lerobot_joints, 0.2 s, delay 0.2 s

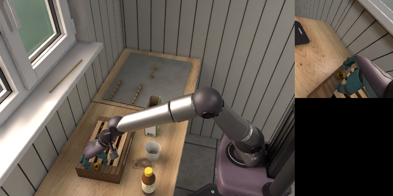R joints -30 41 -20 81 40 29 -39, 653 213 110, -2 -1 -100, 89 45 -2, 52, tips 15 13 125, 24 80 125, 6 81 125, -10 41 65, -21 39 59. Torso joints 680. Base. Camera 283 711 1052, 20 -70 -69, -96 -27 -1
{"j1.pos": -29.9, "j2.pos": 40.6, "j3.pos": -20.4, "j4.pos": 81.3, "j5.pos": 39.8, "j6.pos": 28.8, "j7.pos": -38.9, "grip.pos": 55, "thumb_x.pos": 14.7, "thumb_y.pos": 12.9, "thumb_z.pos": 124.6, "index_x.pos": 23.8, "index_y.pos": 80.1, "index_z.pos": 125.1, "middle_x.pos": 6.1, "middle_y.pos": 80.5, "middle_z.pos": 124.9, "ring_x.pos": -9.8, "ring_y.pos": 41.0, "ring_z.pos": 65.0, "little_x.pos": -21.2, "little_y.pos": 38.8, "little_z.pos": 59.5, "t1.pos": 680.1, "forward.pos": 0.0, "left.pos": 0.0, "turn_left.pos": 0.0}

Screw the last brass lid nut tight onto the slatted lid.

{"j1.pos": -7.5, "j2.pos": 52.4, "j3.pos": 3.0, "j4.pos": 58.0, "j5.pos": 37.4, "j6.pos": 65.1, "j7.pos": -91.2, "grip.pos": 50, "thumb_x.pos": 14.7, "thumb_y.pos": 16.9, "thumb_z.pos": 123.6, "index_x.pos": 23.8, "index_y.pos": 78.1, "index_z.pos": 125.1, "middle_x.pos": 6.1, "middle_y.pos": 79.5, "middle_z.pos": 124.9, "ring_x.pos": -9.8, "ring_y.pos": 40.0, "ring_z.pos": 65.6, "little_x.pos": -20.9, "little_y.pos": 38.6, "little_z.pos": 59.8, "t1.pos": 680.4, "forward.pos": 0.0, "left.pos": 0.1, "turn_left.pos": 0.0}
